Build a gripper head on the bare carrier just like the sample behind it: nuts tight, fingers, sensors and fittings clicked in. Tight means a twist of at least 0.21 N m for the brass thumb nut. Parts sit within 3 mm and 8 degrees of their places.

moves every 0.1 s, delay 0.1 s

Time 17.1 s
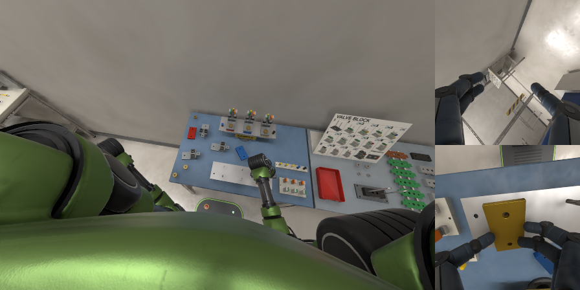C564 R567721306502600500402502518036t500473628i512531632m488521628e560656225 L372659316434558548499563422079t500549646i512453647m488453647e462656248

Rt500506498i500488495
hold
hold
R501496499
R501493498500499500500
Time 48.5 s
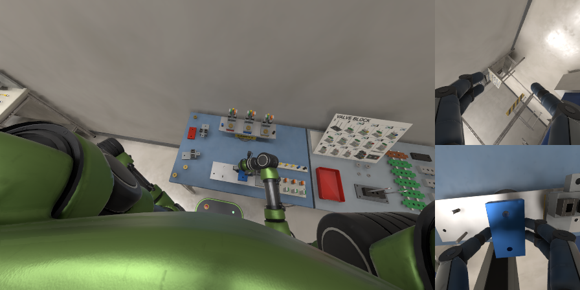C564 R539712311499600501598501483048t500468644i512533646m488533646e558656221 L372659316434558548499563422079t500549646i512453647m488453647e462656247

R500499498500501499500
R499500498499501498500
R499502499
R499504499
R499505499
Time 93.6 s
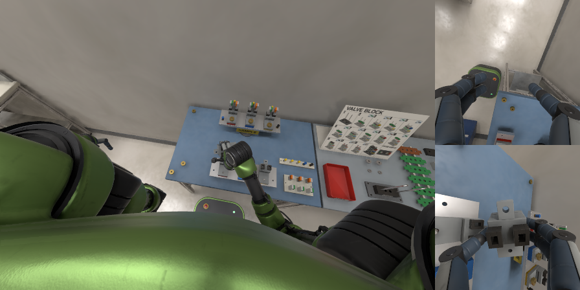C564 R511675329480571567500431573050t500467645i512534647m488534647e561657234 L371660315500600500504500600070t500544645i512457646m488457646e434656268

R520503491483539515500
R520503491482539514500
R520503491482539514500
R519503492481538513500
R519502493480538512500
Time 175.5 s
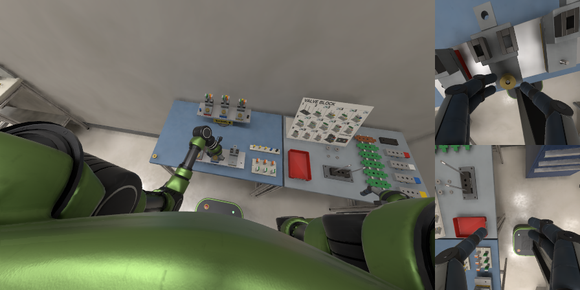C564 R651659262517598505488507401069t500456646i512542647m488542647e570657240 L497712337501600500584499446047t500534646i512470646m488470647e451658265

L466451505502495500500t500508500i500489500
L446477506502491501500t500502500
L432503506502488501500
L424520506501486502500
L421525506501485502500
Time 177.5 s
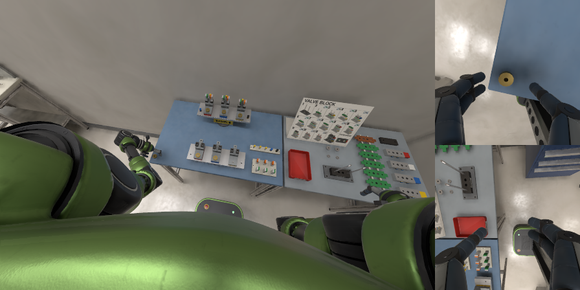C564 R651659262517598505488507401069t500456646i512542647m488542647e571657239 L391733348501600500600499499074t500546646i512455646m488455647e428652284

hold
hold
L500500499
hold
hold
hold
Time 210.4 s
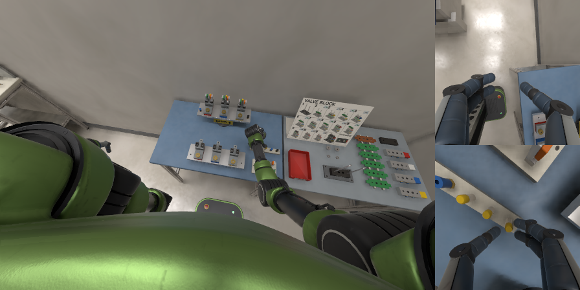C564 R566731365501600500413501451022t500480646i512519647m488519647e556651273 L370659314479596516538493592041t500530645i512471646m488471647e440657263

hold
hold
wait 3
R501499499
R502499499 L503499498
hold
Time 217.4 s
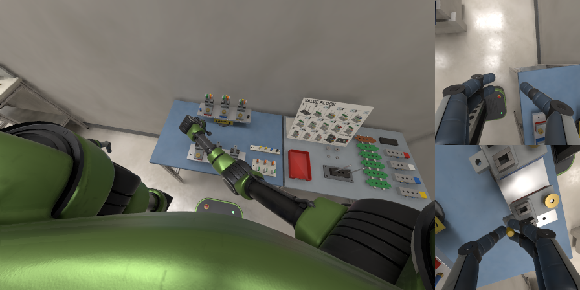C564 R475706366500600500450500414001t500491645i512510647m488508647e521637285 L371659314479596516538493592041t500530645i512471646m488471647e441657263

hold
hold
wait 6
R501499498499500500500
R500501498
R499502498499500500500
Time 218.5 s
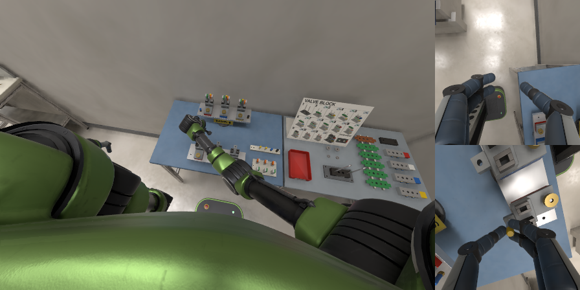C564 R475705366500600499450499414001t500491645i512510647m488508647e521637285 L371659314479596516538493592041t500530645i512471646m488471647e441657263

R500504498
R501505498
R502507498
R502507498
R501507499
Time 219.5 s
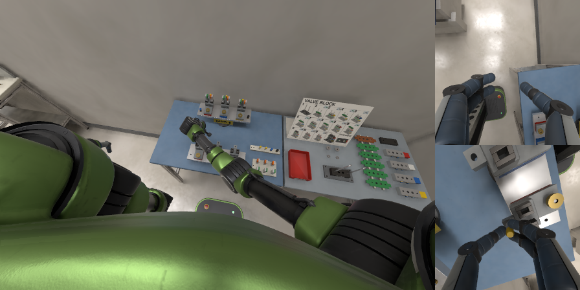C564 R475710366500600499450499414001t500490645i512509646m488507646e520635286 L371659314479596516538493592041t500530645i512471646m488471647e442657263

Rt500505498
hold
hold
hold
R501496497
R501494497
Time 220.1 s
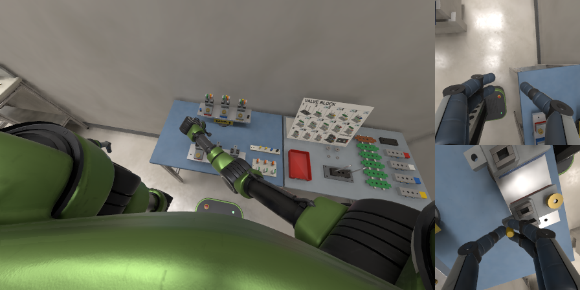C564 R475709366500600499450499414001t500490645i512509647m488507647e520635286 L371659314479596516538493592041t500530645i512471646m488471647e442657263

Ri500496498
hold
hold
R501497497i500497499
R501500498t500502498i500500499m500500499
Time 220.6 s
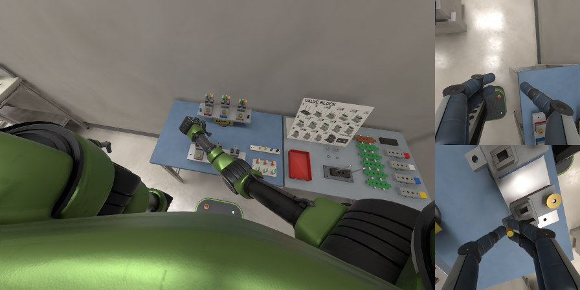C564 R475708366500600499450499414001t500490645i512509646m488507646e521636285 L371659314479596516538493592041t500530645i512471646m488471647e442657262

Rt500495500i500506500m500507500
R501496500t500490500i500509500m500511500
R501471499t500490501i500510501m500511501
R504445497
R517437497i500503500m500503500
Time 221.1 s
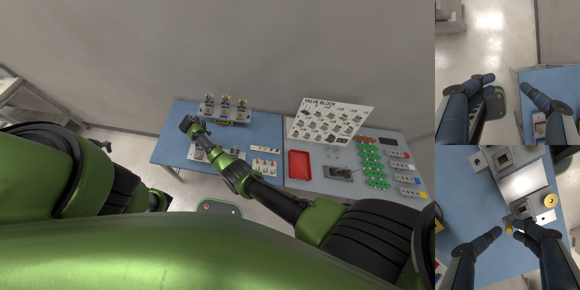C564 R475703366500600499450499414019t500481645i512518646m488518647e521636285 L371659314479596516538493592041t500530645i512471646m488471647e442657263

R535447497
R554473497
R567497498
R575516497500500499500
R578525494
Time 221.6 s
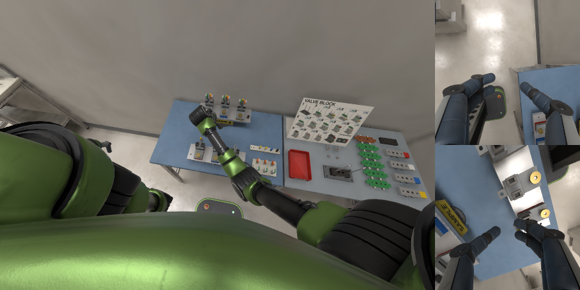C564 R494689365500600499450499414022t500480646i512519646m488519646e531643280 L371659314479596516538493592041t500530645i512471646m488471647e442657263

R579528493
R580527493
R579527494
R579528495501500499500
R579527496
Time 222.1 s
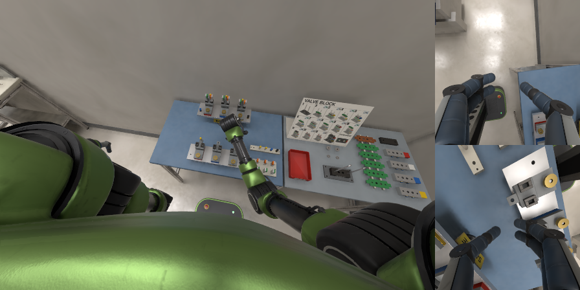C564 R527701363500600499450499413022t500480646i512519646m488519646e547652269 L370659314479596516538493592041t500530645i512471646m488471647e441657263

R580525497
R577523499
R574524499
R571526498
R568530495501500499500
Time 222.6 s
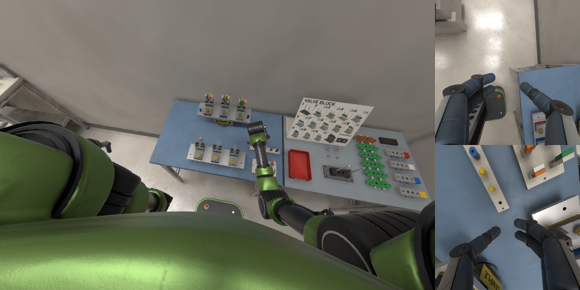C564 R561712363500600499450499413022t500480646i512519646m488519646e556655263 L370659314479596516538493592041t500530645i512471646m488471647e441657263

R551535494
R531538495
R513533497
R504523499
R500514499
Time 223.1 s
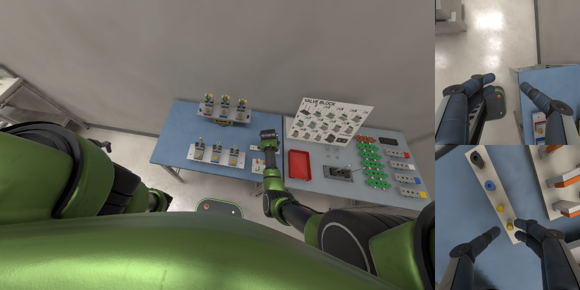C564 R577727362501600500450500413022t500480646i512519646m488519646e560655263 L370659314479596516538493592041t500530645i512471646m488471647e441657263

R499508499
R500504499
hold
hold
R500500499
hold
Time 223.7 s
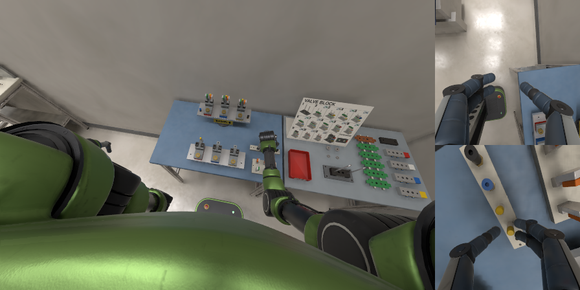C564 R577730362501600500450501413022t500480646i512519646m488519646e560654263 L370659314479596516538493592041t500530645i512471646m488471647e441657263

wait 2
R500500500t500505500i500497500m500496500
R500501500501500501500i500496500m500495500
Rt500506500i500496500
Rt500506500i500496500m500495500
R500500499t500506500i500496500m500495500
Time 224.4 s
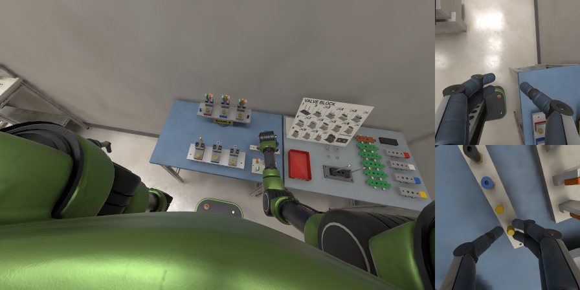C564 R577731362500600501450501413013t500485646i512516646m488515647e560654263 L370659314479596516538493592041t500530645i512471646m488471647e441657263

Rt500506500i500496500m500495500
Rt500506500i500496500m500495500
Rt500501500i500495500m500495500
Rt500503498i500498499m500498499
Rt500506497i500496498m500496498
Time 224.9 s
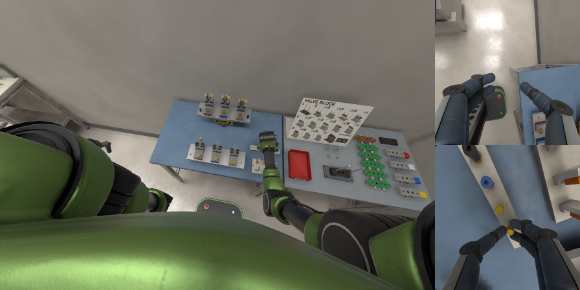C564 R577731362500600501450501413003t500490646i512512647m488510647e560654263 L370659314479596516538493592041t500530645i512471646m488471647e441657263

Ri500498498m500497498
Rt500507497i500496498m500496498
Rt500506498
Ri500494499
R501494499
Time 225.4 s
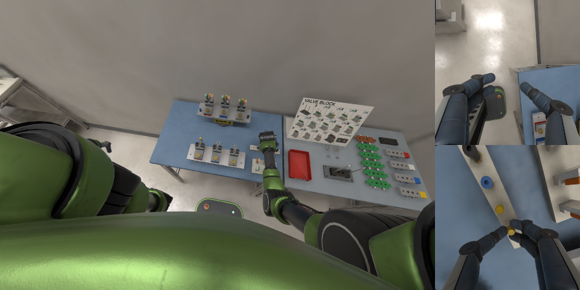C564 R577731362500600501450501413001t500492645i512512646m488509646e560654263 L370659314479596516538493592041t500530645i512471646m488471647e441657263

R501485499
R494472500
R480459499
R461455499
R446461497
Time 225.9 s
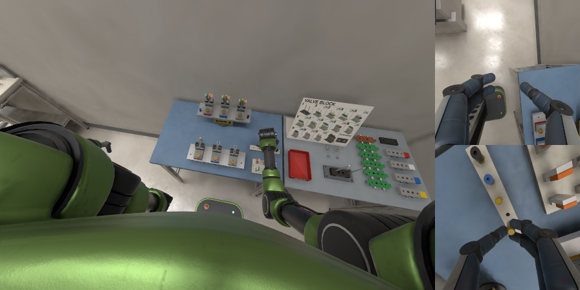C564 R573721362500600501450501413001t500492645i512512647m488509646e560655261 L370659314479596516538493592041t500530645i512471646m488471647e441657263

R437470497
R433477496
R432479496
R431478496
R430477496
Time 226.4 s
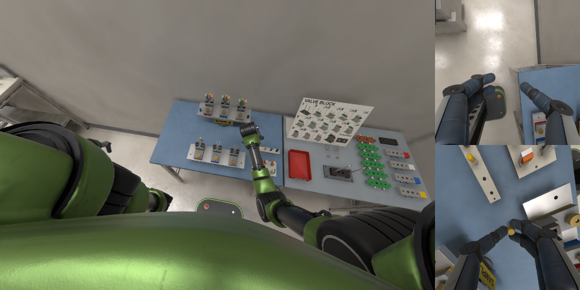C564 R545708361501600501450501413001t500492645i512512647m488509646e555655261 L370659314479596516538493592041t500530645i512471646m488471647e441657263

R430476497500501500500
R431477498
R430477499t500505498i500494497m500497499
R436484499
R449494498
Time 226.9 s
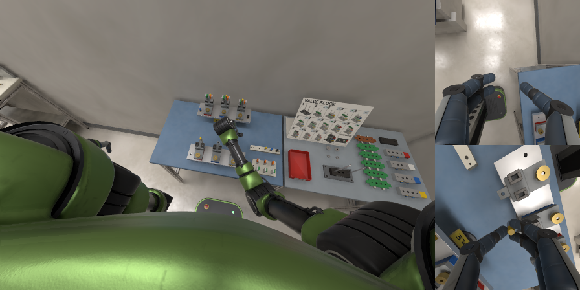C564 R515699361501600501449502414001t500492645i512512647m488509646e545652267 L370659314479596516538493592041t500530645i512471646m488471647e441657263

R467505498499500501500t500503499i500495498m500499500
R485510498
R496510499
R501508499
R502505499
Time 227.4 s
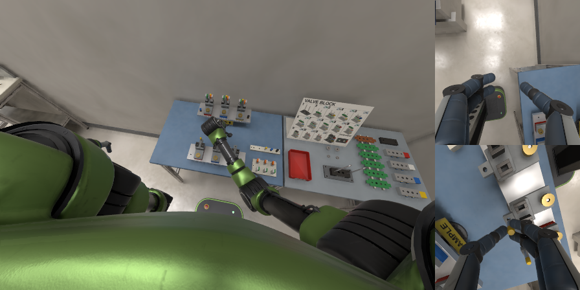C564 R504701361501600500449501414001t500492646i512512647m488509647e539650271 L371659314479596516538493592041t500530645i512471646m488471647e441657263

hold
R501501499
hold
hold
hold
R501500499
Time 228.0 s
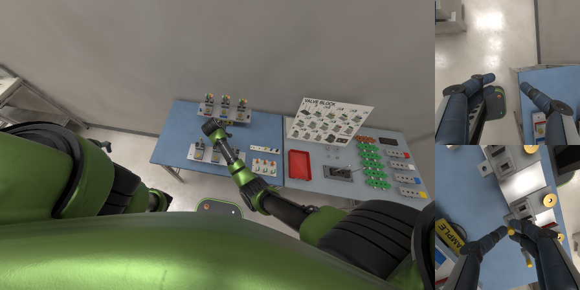C564 R504702361501600500449501414001t500492646i512512647m488509647e539650271 L370659314479596516538493592041t500530645i512471646m488471647e441657263

R501501499499500501500
R501503500498500501500
R501505500
R500506499
R500506499
R500505498
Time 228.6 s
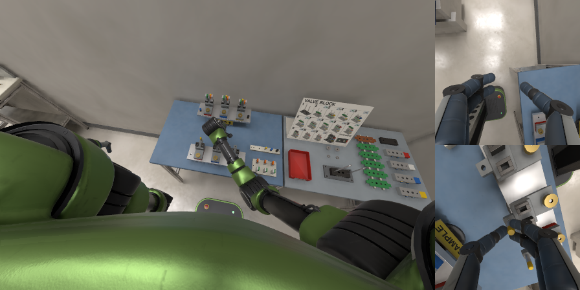C564 R504704361500600498449499414001t500492646i512512647m488509647e539649272 L370659314479596516538493592041t500530645i512471646m488471647e441657263

R501505498
R501506499
R501507499
R501507499
R502507498
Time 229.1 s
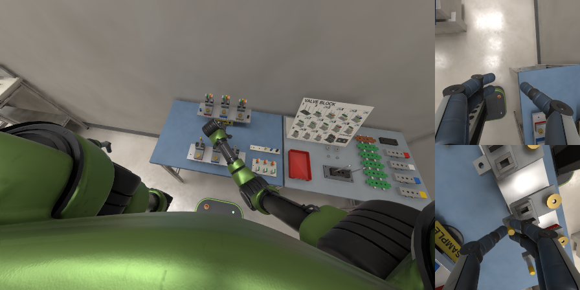C564 R504707361500600499449499414001t500492646i512512646m488509647e539649272 L370659314479596516538493592041t500530645i512471646m488471647e441657263

R501499498
Rt500504498
R501497498
hold
hold
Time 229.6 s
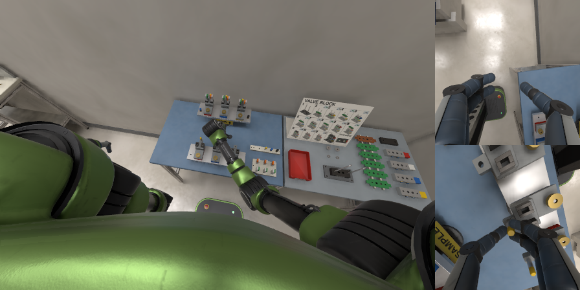C564 R504707361500600498449499414001t500492646i512511646m488509646e539649272 L370659314479596516538493592041t500530645i512471646m488471647e441657263

hold
R502496497t500505498m500498499
R502495498
R502495498
Rt500506498
Rm500497499
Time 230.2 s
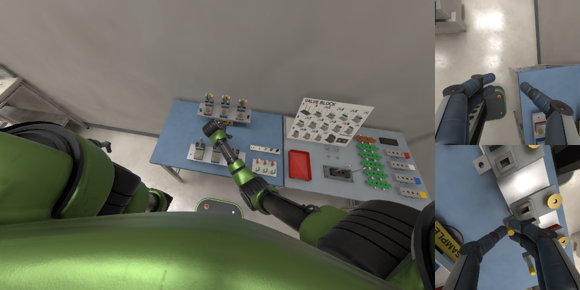C564 R504707361500600498449499414001t500492646i512511646m488509647e539649272 L370659314479596516538493592041t500530645i512471646m488471647e441657262

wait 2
R501498498t500504497i500498499
R501499498t500498499i500502500m500502499
Rt500491500i500507501m500508500
Rt500489500i500508500m500510500
Rt500490500i500507500m500509500
Rt500495500m500505500
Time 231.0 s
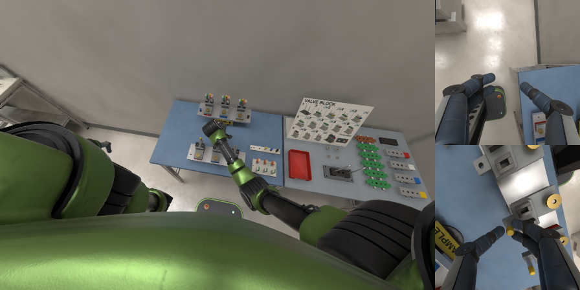C564 R504707361500600499449499414014t500485646i512516647m488515647e539649272 L370659314479596516538493592041t500530645i512471646m488471647e441657263

Ri500501500m500502500
hold
hold
hold
R501498498
R500493498
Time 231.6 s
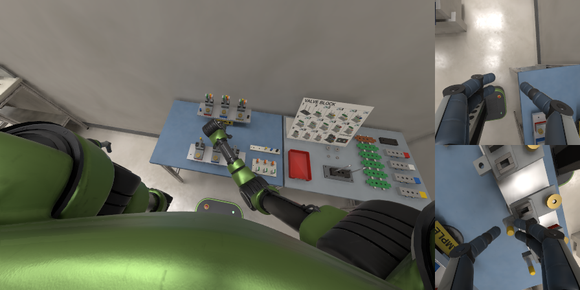C564 R504707361500600498449499414022t500480646i512519646m488519647e539649272 L370659314479596516538493592041t500530645i512471646m488471647e441657263

R499474499
R495454500500501500500
R480448502500507500500
R463456504501513500500
R446475508501518500500
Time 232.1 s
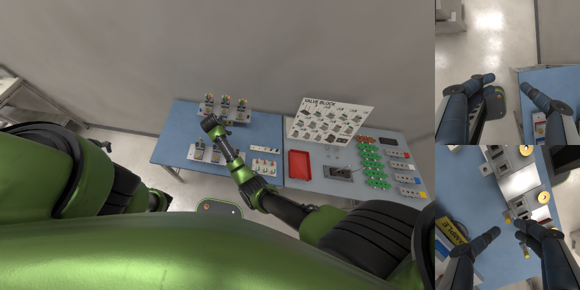C564 R501695361500600499447499415022t500480646i512519646m488519647e537648274 L370659314479596516538493592041t500530645i512471646m488471647e441657263

R438495510501520499500
R442518508501519499500
R455535505501516499500
R475542502501510500500
R491539500
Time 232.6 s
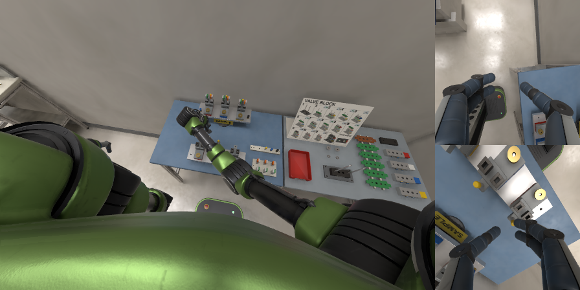C564 R478695365501600500426501432022t500480646i512519646m488519647e520635286 L371659314479596516538493592041t500530645i512471646m488471647e442657263

R499529498
R501519498
R501511499
R501507500
hold
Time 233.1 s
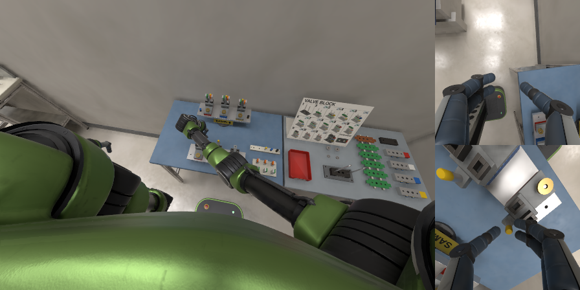C564 R475707366501600500424501435022t500480646i512519646m488519647e516630290 L371659314479596516538493592041t500530645i512471646m488471647e441657263

R501501499
hold
hold
hold
hold
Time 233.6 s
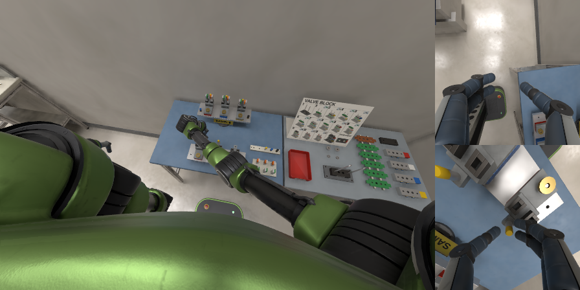C564 R475708366500600501424501435022t500480646i512519646m488519647e516630290 L371659314479596516538493592041t500530645i512471646m488471647e442657263

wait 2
R502498499t500505500i500496500m500495500
R503498499
Rt500505500i500496500m500495500
Rt500505500i500496500m500495500
Rt500505500i500496500m500495500
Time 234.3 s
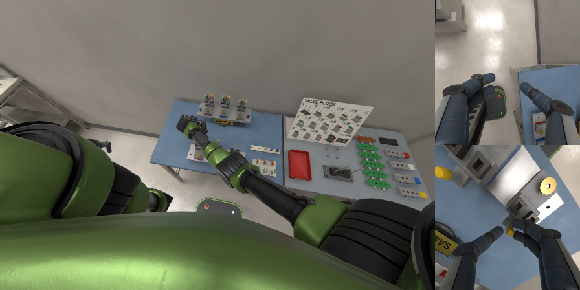C564 R476708366501600501424501435013t500485646i512515646m488515647e516630290 L371659314479596516538493592041t500530645i512471646m488471647e442657263

Rt500505500i500496500m500495500
Rt500505500i500495500m500495500
Rt500505500m500499500
Rt500500499i500495500
Rt500503498i500498499m500496498
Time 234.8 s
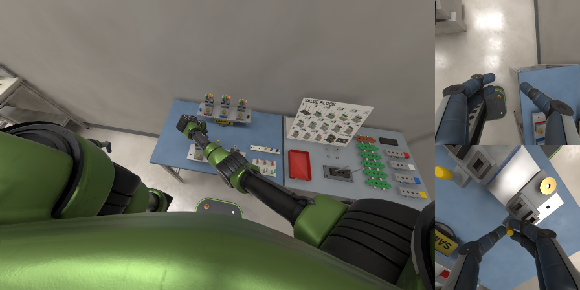C564 R476708366501600501424501435003t500490646i512510647m488511647e516630290 L371659314479596516538493592041t500530645i512471646m488471647e442657263

Rt500505497i500497498m500493497
Rt500505498i500499499m500495498
Rm500496499
hold
R501500499i500498499
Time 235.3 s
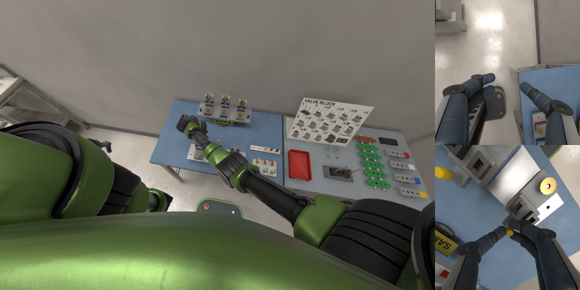C564 R476708366501600500424501435003t500490645i512510647m488510647e516630290 L371659314479596516538493592041t500530645i512471646m488471647e442657263

R501501499
R501503499
R501505499
R501507498m500495498
R501508498t500505499i500497499
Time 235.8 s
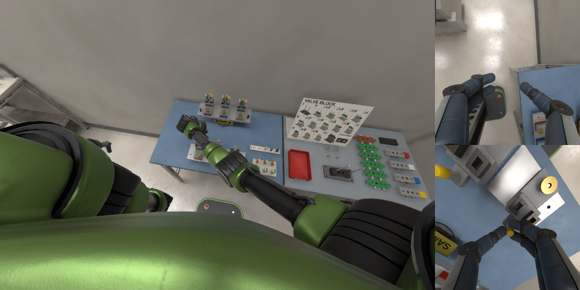C564 R475709366500600501424501435002t500491645i512510646m488510647e516630291 L371659314479596516538493592041t500530645i512471646m488471647e441657263

R502508498t500505498
R502508497
hold
R501499499
R502498498
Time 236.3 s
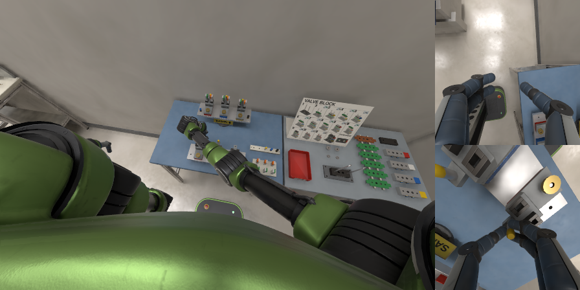C564 R475711366500600501424501435000t500492645i512509646m488508645e515629291 L371659314479596516538493592041t500530645i512471646m488471647e441657263

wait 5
R501498498
hold
R501497498
hold
hold
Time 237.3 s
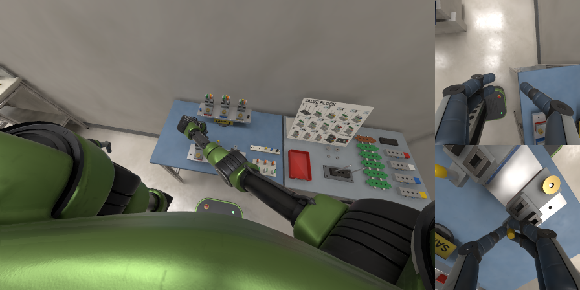C564 R476710366501600500424501435000t500492645i512510646m488508646e516629290 L371659314479596516538493592041t500530645i512471646m488471647e442657262

hold
R501497498
R501496498
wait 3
R501497499t500503499i500498499m500498499
R501498499t500497500i500502500m500503500
Rt500491500i500507500m500508500
R501494499t500489500i500509500m500510500
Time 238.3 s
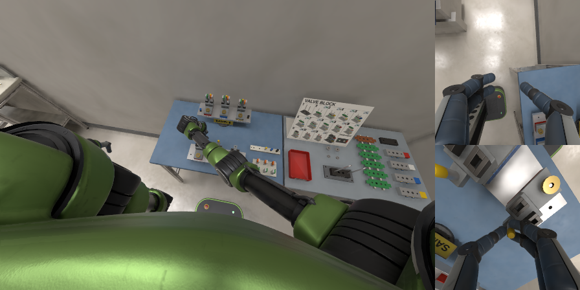C564 R476710366501600500424501435003t500490645i512511646m488510646e516629290 L371659314479596516538493592041t500530645i512471646m488471647e442657262

R500471498t500491501i500508500m500510500
R502447498
R515436498i500502500m500502500
R534443497
R556467496i500499500
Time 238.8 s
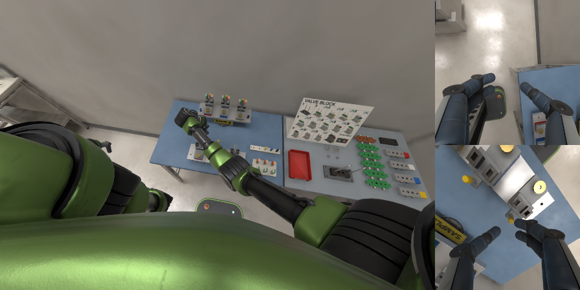C564 R478693366500600501424501435023t500480646i512520646m488520646e519633288 L371659314479596516538493592041t500530645i512471646m488471647e442657263

R571491495
R578509494499501499500
R578518493
R577521493
R576522493
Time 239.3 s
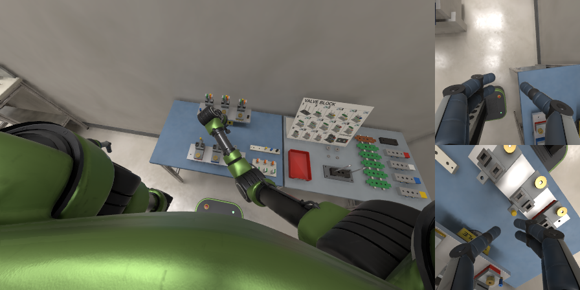C564 R508692365500600500423500436022t500480646i512519646m488520646e535645279 L370659314479596516538493592041t500530645i512471646m488471647e441657263

R576520494
R577519494
R580518496
R582518498
R581518497
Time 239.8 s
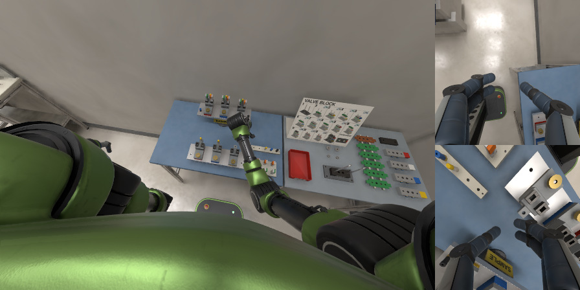C564 R541701363501600500423500436022t500480646i512519646m488520646e549652269 L370659314479596516538493592041t500530645i512471646m488471647e441657263

R578517494
R577517493
R576518494
R569530495
R558542495
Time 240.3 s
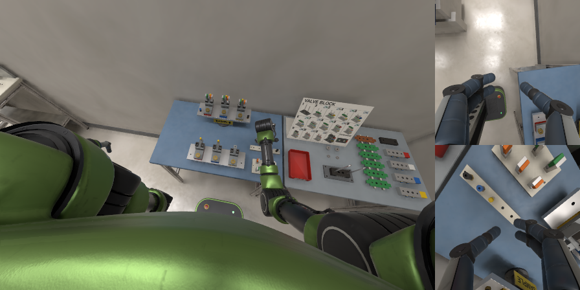C564 R575709362500600500423500436022t500480646i512519646m488520646e558654264 L370659314479596516538493592041t500530645i512471646m488471647e441657263

R537549496
R518547498
R504536499
R500524499
R499514498
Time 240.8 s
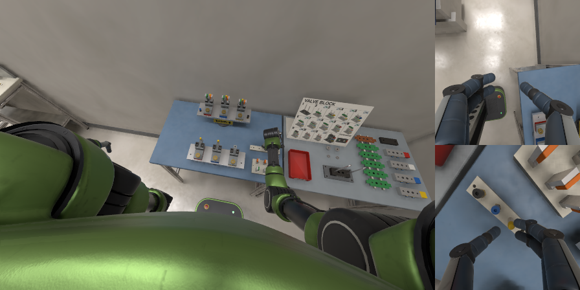C564 R587728361501600500423500436022t500480646i512519646m488520646e562654266 L370659314479596516538493592041t500530645i512471646m488471647e441657263

R500508498
R501504498
hold
hold
hold
hold
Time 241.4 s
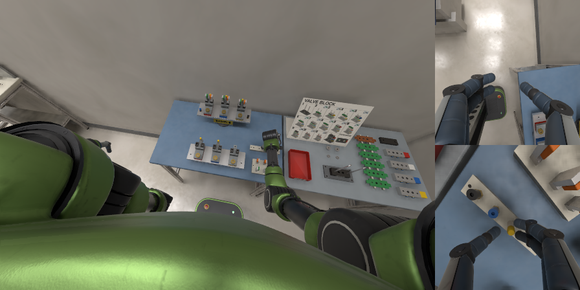C564 R587731360501600500423501436022t500480646i512519646m488520646e562654266 L370659314479596516538493592041t500530645i512471646m488471647e441657263

hold
R499500499
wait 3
Rt500505500i500496500m500497500
R500500498500501501500m500496500
R501500497t500505500i500495500
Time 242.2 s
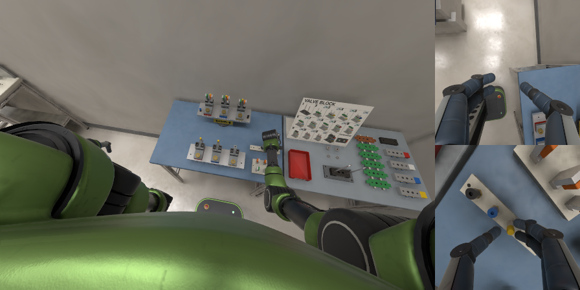C564 R587731360501600500423501436019t500482646i512517646m488518646e562654266 L370659314479596516538493592041t500530645i512471646m488471647e441657263

Rt500505500i500495500m500496500
Rt500505500i500495500m500496500
Rt500505500i500495500m500496500
Rt500505500i500495500m500496500
Rt500506500i500495500m500496500
